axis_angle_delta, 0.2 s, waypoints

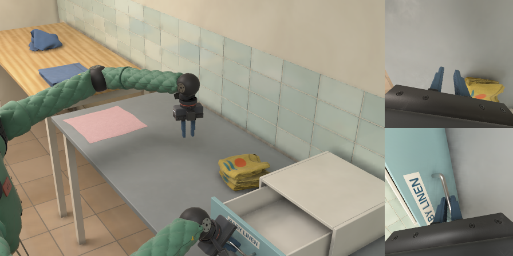R 806 -440 71, 67 21 -71, -68 -21 -70, 10. L 830 141 157, 0 0 -100, 100 0 0, 24. Base. Camera 363 -1455 1020, 26 85 -45, 96 -29 1

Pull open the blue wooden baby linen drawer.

right position: -0.7 -0.4 0.0; rotation: 0.34 0.77 -0.54 0.3; gripper: 0.5
left position: 0.0 0.0 0.0
base: 0.0 0.0 0.0
